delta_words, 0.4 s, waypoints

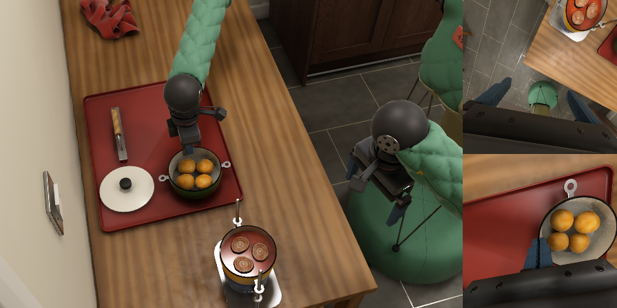R -109 1093 818, 0 100 1, 27 1 -96, 3. L 268 865 533, 0 100 0, -52 0 86, 110. Camera 1153, 0 81 59, 100 0 0

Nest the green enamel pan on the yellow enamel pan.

R right 12 up 153 near 15 tipnear 1 cw 17 close 3 L right 0
